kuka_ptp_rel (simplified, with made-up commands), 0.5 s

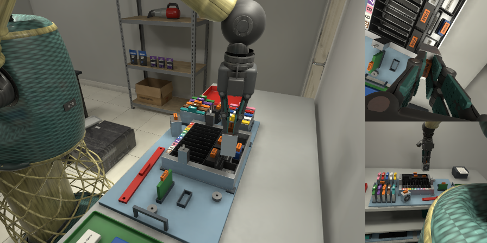R joints 150 -12 1 93 11 -56 90, 779 -106 1080, 0 -1 -100, 100 0 0, 12. Torso joints 581. Base. Camera 784 -605 1372, -22 83 -51, 97 25 -1

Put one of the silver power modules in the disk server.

PTP_REL {A1 -2.72, A2 -0.17, A3 0.33, A4 0.76, A5 -0.13, A6 3.44, A7 9.88}
GRIP(0.0)
